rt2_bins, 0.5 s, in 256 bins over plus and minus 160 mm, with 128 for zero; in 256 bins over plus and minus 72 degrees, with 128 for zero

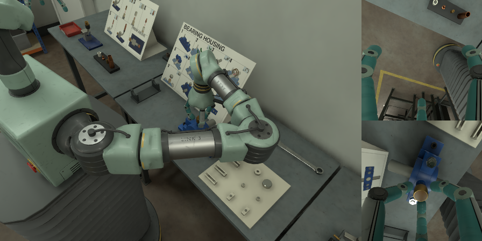R 425 -244 123, 0 0 -100, -95 31 0, 35, tips 0 -26 147, 22 13 147, -22 12 147. L 379 555 324, 0 0 -100, 65 -76 0, 142, tips 0 82 147, 71 -41 147, -71 -41 147. Base. Camera -93 -565 792, 52 41 -75, 62 -78 0

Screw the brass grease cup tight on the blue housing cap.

0 128 128 128 129 128 232 192 128 128 128 128 128 128 128 128 128 128 128 128 128 128 128 0 128 128 128 128 128 128 128 128 128 128 128 128
